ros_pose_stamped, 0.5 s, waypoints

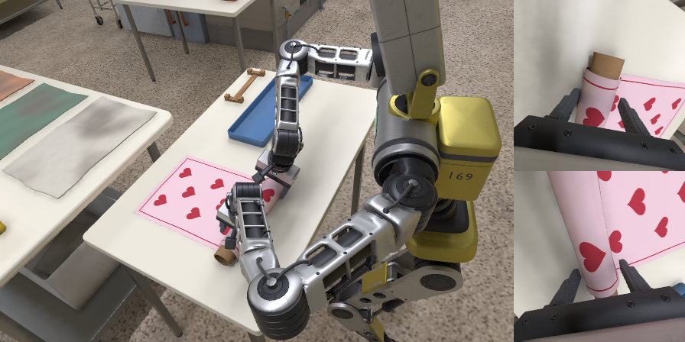R 381 9 860, 30 -8 -95, 91 -26 31, 70. L 433 189 859, 31 -8 -95, 91 -25 32, 70. Base. Camera 137 688 1668, 27 -65 -71, -96 -25 -13
right_pose: {position: {x: 0.3807, y: 0.0089, z: 0.8596}, orientation: {x: 0.787, y: 0.597, z: 0.096, w: 0.126}}
right_gripper: {position: 0.0700}
left_pose: {position: {x: 0.4333, y: 0.1894, z: 0.8592}, orientation: {x: 0.784, y: 0.599, z: 0.098, w: 0.128}}
left_gripper: {position: 0.0701}
base: {forward: 0.0000, left: 0.0000, turn_left: 0.000}

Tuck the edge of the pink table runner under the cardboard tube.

right_pose: {position: {x: 0.3796, y: 0.0084, z: 0.8536}, orientation: {x: 0.773, y: 0.591, z: 0.140, w: 0.185}}
right_gripper: {position: 0.0660}
left_pose: {position: {x: 0.4314, y: 0.1901, z: 0.8536}, orientation: {x: 0.775, y: 0.588, z: 0.140, w: 0.185}}
left_gripper: {position: 0.0661}
base: {forward: 0.0001, left: 0.0000, turn_left: 0.000}
